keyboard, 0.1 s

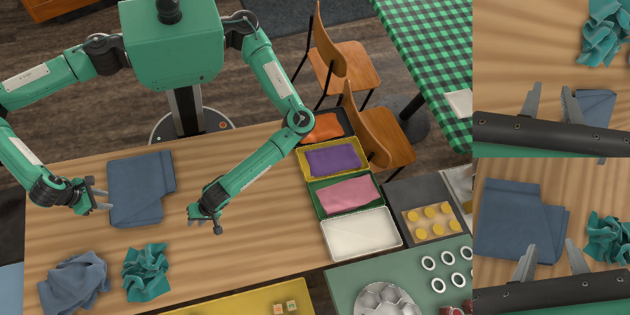R -401 1053 310, 46 88 14, 49 -12 -87, 42. L -112 1177 263, -39 90 -21, -90 -42 -13, 30. Base. Camera 1293, 3 91 41, 100 -3 0

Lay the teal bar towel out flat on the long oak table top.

R> a1 w4 i1 e2 l1 L> a7 f5 s8 q2 j3
